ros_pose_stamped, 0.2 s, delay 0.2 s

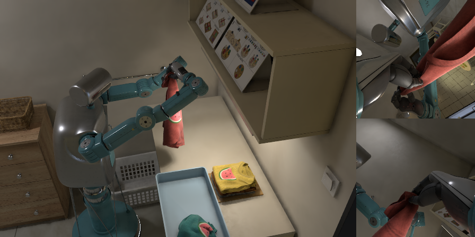R 496 -42 605, -32 76 -57, -22 52 82, 0, tips 15 38 125, 20 52 126, 5 51 125. L 516 -15 513, 14 -99 0, 99 14 0, 0, tips 15 -36 125, 23 -49 125, 3 -51 126. Base. Camera 289 -1435 1378, 14 79 -60, 98 -19 -3
right_pose: {position: {x: 0.4958, y: -0.0424, z: 0.6045}, orientation: {x: 0.177, y: -0.868, z: -0.455, w: 0.092}}
right_gripper: {position: 0.0000}
right_thumb: {thumb_x: 0.0149, thumb_y: 0.0383, thumb_z: 0.1251}
right_index: {index_x: 0.0203, index_y: 0.0518, index_z: 0.1257}
right_middle: {middle_x: 0.0047, middle_y: 0.0507, middle_z: 0.1251}
left_pose: {position: {x: 0.5163, y: -0.0151, z: 0.5135}, orientation: {x: 0.463, y: 0.534, z: -0.464, w: 0.535}}
left_gripper: {position: 0.0000}
left_thumb: {thumb_x: 0.0153, thumb_y: -0.0362, thumb_z: 0.1254}
left_index: {index_x: 0.0228, index_y: -0.0489, index_z: 0.1252}
left_middle: {middle_x: 0.0030, middle_y: -0.0506, middle_z: 0.1259}
base: {forward: 0.0000, left: 0.0000, turn_left: 0.000}

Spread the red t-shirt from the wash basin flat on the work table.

right_pose: {position: {x: 0.4955, y: -0.0424, z: 0.6046}, orientation: {x: 0.177, y: -0.868, z: -0.455, w: 0.092}}
right_thumb: {thumb_x: 0.0164, thumb_y: 0.0577, thumb_z: 0.1177}
right_index: {index_x: 0.0195, index_y: 0.0387, index_z: 0.1204}
right_middle: {middle_x: 0.0044, middle_y: 0.0454, middle_z: 0.1222}
left_pose: {position: {x: 0.5163, y: -0.0115, z: 0.5169}, orientation: {x: 0.462, y: 0.534, z: -0.464, w: 0.535}}
left_thumb: {thumb_x: 0.0173, thumb_y: -0.0565, thumb_z: 0.1184}
left_index: {index_x: 0.0199, index_y: -0.0371, index_z: 0.1207}
left_middle: {middle_x: 0.0041, middle_y: -0.0442, middle_z: 0.1224}
